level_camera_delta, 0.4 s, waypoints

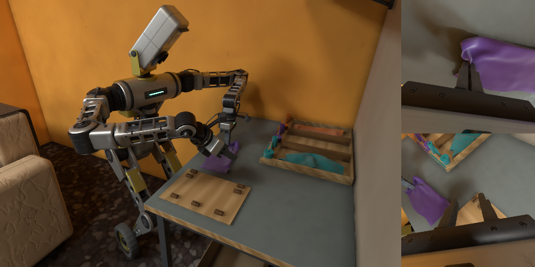R 92 422 711, 66 67 35, 47 0 -88, 42. L 124 556 1038, -2 100 -3, -40 -4 -92, 3. Base. Camera 1321, 0 44 90, 100 1 0

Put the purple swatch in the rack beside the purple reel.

R500500500 L470363427504500498503 B500500500
